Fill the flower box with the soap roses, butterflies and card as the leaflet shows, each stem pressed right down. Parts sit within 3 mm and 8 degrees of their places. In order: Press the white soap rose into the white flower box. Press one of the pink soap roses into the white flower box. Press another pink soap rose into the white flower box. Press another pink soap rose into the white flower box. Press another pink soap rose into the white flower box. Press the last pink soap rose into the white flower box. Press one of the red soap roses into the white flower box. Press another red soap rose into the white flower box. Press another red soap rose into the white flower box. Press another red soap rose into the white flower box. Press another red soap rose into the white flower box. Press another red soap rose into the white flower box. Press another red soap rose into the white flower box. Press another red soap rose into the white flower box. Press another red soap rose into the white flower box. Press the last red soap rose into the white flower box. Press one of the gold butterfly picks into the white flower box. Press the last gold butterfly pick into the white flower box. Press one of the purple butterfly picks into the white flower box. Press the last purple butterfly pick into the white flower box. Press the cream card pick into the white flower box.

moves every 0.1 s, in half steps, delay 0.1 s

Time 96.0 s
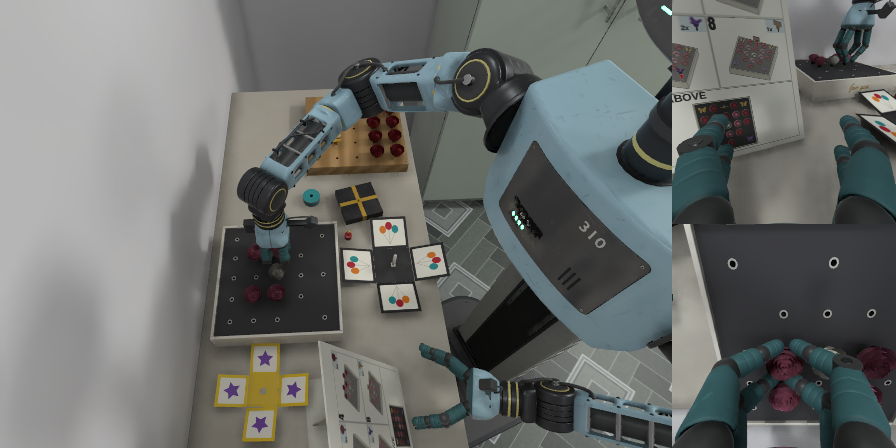C558 R463705359500600500505500400004t519493628i519513630m481506628r481489630e511644419 L536711289405526519520500598112t519566631i519434631m481434631r481566631e649656256

R503508500
R503508500
R503510500
R503498500
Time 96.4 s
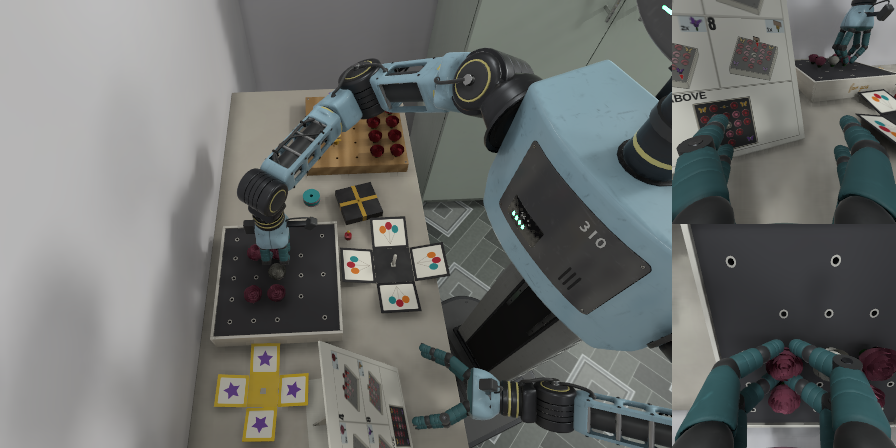C558 R463706359500600500505500400004t519493628i519513630m481506628r481489630e511645418 L536711289405526519520500598112t519566631i519434631m481434631r481566631e649656256

hold
hold
hold
hold
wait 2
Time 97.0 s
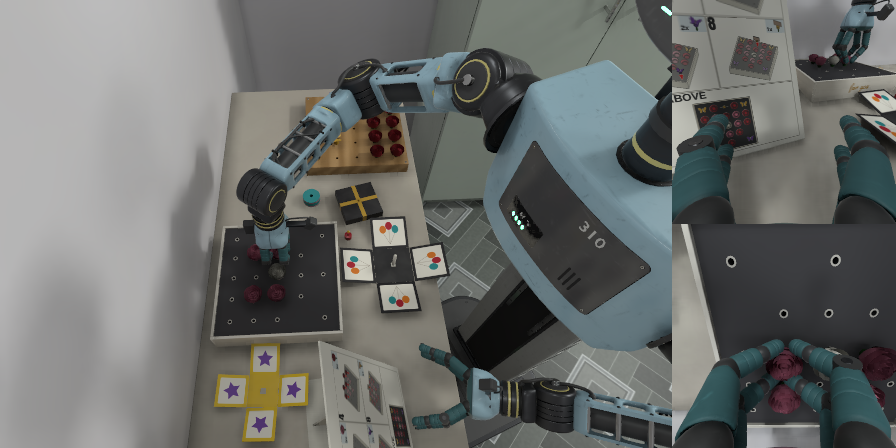C558 R462705359500600500505500400004t519493628i519513630m481506628r481489630e511645418 L536711289405526519520500598112t519566631i519434631m481434631r481566631e649656256

Rt500498501i500495498m500501500r500506498
Rt500491502i500502500m500509502r500497500
Rt500486503i500508501m500515503r500490501
Rt499487502i500509501m500515503r500489501
Ri500509501m500513502r500490501
R503498500t500497500i500504501m500506501r500496500
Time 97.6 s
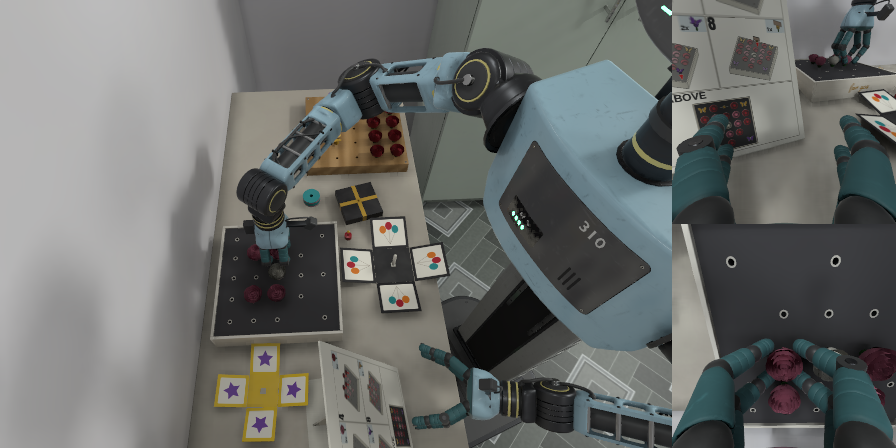C558 R463705359500600500505500400022t519480631i519519630m481518630r481482631e511645418 L536711289405526519520500598112t519566631i519434631m481434631r481566631e649656256

Rm500502500r500499500
Rm500499500
Rt500501500i500499500
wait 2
R503486500
R502470501
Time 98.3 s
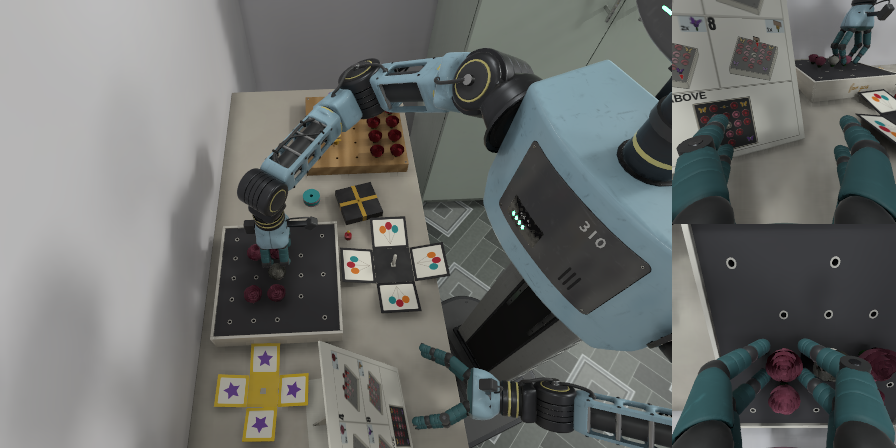C558 R463705359500600500505500400028t519478631i519522631m481522631r481478631e511645418 L536711289405526519520500598112t519566631i519434631m481434631r481566631e649656256

R501448508
R501436521
R512444550
R525460582
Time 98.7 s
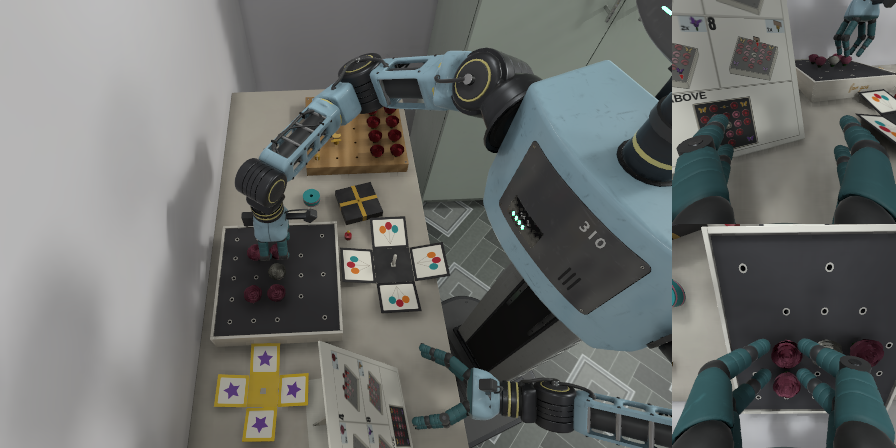C558 R463698360500600500505500400027t519478631i519522631m481522631r481478631e510642421 L536711289405526519520500598112t519566631i519434631m481434631r481566631e649656256

R537480609
R542490620
R543494621
R540496619
